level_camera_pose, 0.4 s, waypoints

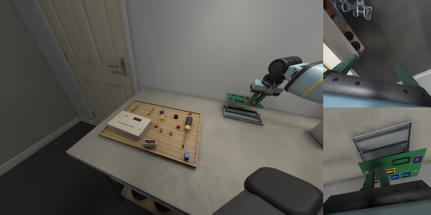R 515 323 505, 8 97 25, -93 -2 38, 14. L -417 213 -28, 0 100 0, -91 0 -42, 110. Base. Head -25 36. Camera 422, 0 59 81, 100 0 0
R629581376508597525407498538014 L396553243500600500409500458110 B500500500 E500500

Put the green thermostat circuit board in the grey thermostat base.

R627585368508596526407498536000
